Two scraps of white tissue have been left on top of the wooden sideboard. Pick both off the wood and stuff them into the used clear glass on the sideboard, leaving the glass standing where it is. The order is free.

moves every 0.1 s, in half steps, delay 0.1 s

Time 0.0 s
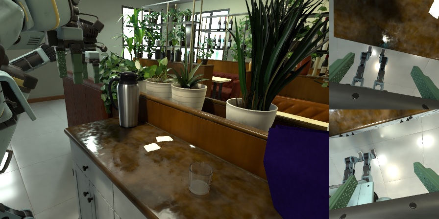C518 R436532382500600500567500426110e428511313 L417548471500600500566500425110e357517513

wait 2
R504500498503502501500
R510502497
R516506496505506502500
R521508494509508504500e503520489
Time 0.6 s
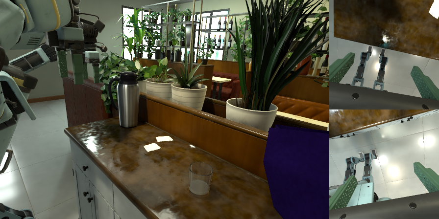C518 R437532381499600501566501425110e428512313 L417548471500600500566500425110e357517513

R528508493512510505500e503526485
R534512492512512505500e509532487
R538516492513512507500e513540486
R544520493515512508500e516546487
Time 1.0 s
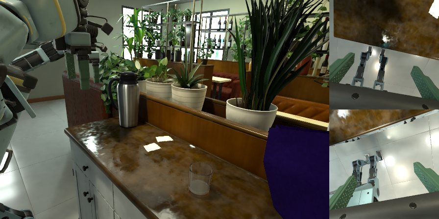C518 R442534380496600509560510421110e430518310 L417548471500600500566500425110e357517513

R546526494516514510500e517552489
R552532496514516511500e521556494
R554536500514514511500e526558498
R555542506515514512500e528562502
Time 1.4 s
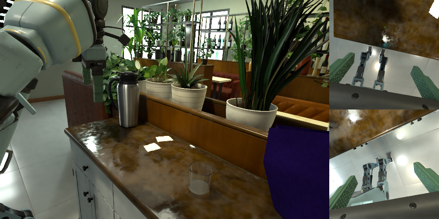C518 R453540379490597521551523417110e434529308 L417548471500600500566500425110e357517513

R556550514514512513500e531564509
R556556521511510512500e532562515
R553560529509510513500e538560521
R551562539507508514500e540562534
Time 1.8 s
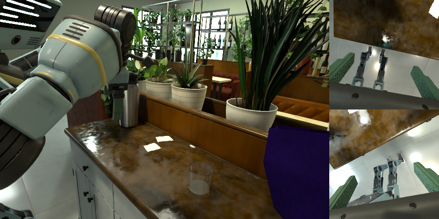C518 R465550381483593532540536416110e441543310 L417548471500600500566500425110e357517513

R548562550504506512500e543558541
R543566559501504511500e542550548
R537564569500500509500e542542555
R529562575496498506500e540538561
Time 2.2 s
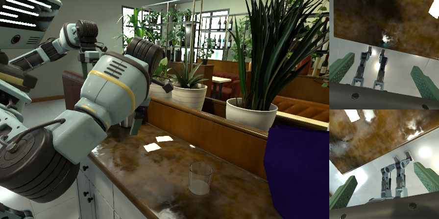C518 R475564392476590537532543416110e450555319 L417548471500600500566500425110e357517513

R525556579493498504500e537530564
R519554582491498500500e536516567
R514550585490496498500e535512572
R509542583488494495500e531504574
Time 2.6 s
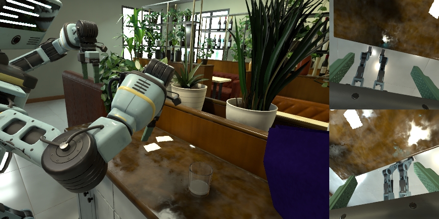C518 R480577409472590532532540414110e459562333 L417548471500600500566500425110e357517513

R505536580487492493500e527496574
R504532574486492489500e522488570
R504528570486494487500e517484565
R501522564486494485500e514482563
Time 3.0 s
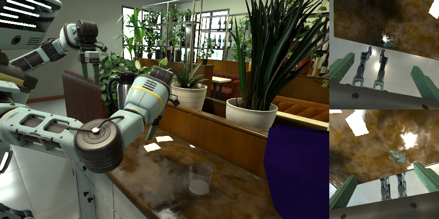C518 R482585426475594521539530413110e465561350 L417548471500600500566500425110e357517513

R502516557487494484500e511482562
R504512552487494484500e508480559
R505508545487496484500e504476547
R503506537490496485500e503478541
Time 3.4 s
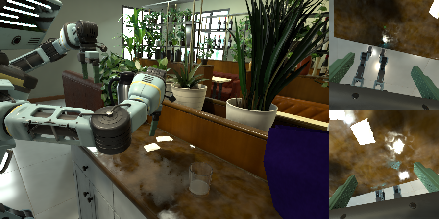C518 R483589439485598510546516413110e468557363 L417548471500600500566500425110e357517513

R505504531493496486500e501482533
R505500527494498488500e499484530
R506500520495498489500e499486525
R503500514495498491500e499488516
